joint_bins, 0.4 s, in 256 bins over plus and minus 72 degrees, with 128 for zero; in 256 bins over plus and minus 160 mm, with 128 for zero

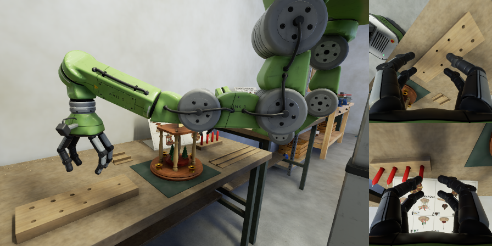R joints -12 -4 31 94 133 112 66, 580 -142 885, 51 -9 -85, 8 100 -5, 30, tips 18 -23 146, 18 23 146, -18 23 146, -18 -23 146. L joints 41 -2 77 36 123 144 -56, 431 505 921, 0 -1 -100, 74 67 0, 63, tips 19 39 146, 18 -39 147, -18 -39 147, -18 38 146. Torso joints 688. Base. Camera -91 635 1160, 71 -67 -22, -68 -74 5

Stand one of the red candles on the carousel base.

127 129 118 126 125 112 161 61 128 128 128 128 128 128 128 128 128 128 128 128 128 128 128 128 128 128 128 126 128 128 128 128 128 128 128 128 128 128 128 128 128 128 128 128
